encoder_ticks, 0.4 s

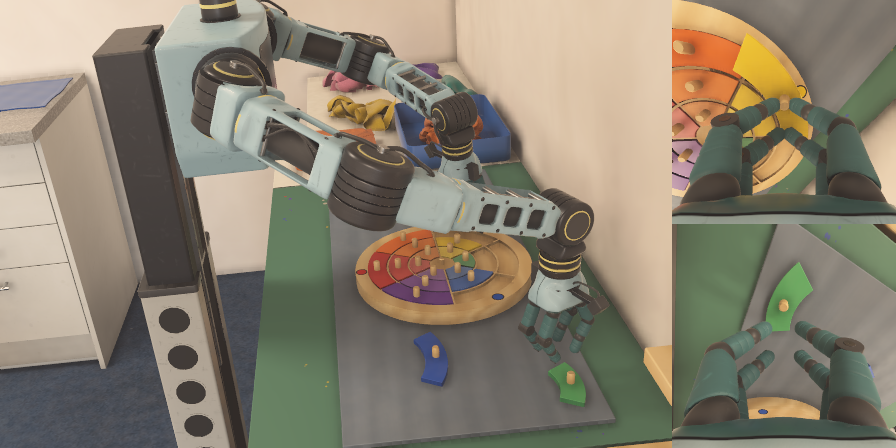R joints 70 50 -94 72 -96 68 -4, 526 -345 71, 0 1 -100, -90 -45 0, 23, tips 19 -20 131, 19 19 132, -19 19 131, -19 -19 131. L joints 63 27 -86 92 -121 88 100, 465 97 97, 7 13 -99, 84 53 13, 7, tips 19 12 130, 19 -11 130, -19 -6 129, -19 7 129. Torso joints 791. Base. Camera 218 -1324 812, -1 89 -45, 99 -4 -10
2848,2621,978,2864,957,2819,2007,23,19,-20,131,19,19,132,-19,19,131,-19,-19,131,2766,2350,1071,3097,666,3052,3182,7,19,12,130,19,-11,130,-19,-6,129,-19,7,129,791,0,0,2048

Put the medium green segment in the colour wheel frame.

2833,2611,977,2819,960,2802,1939,23,19,-20,131,19,19,132,-19,19,131,-19,-20,132,2771,2314,1064,3051,653,3039,3156,0,19,7,128,19,-2,126,-19,-2,127,-19,3,127,791,0,0,2048
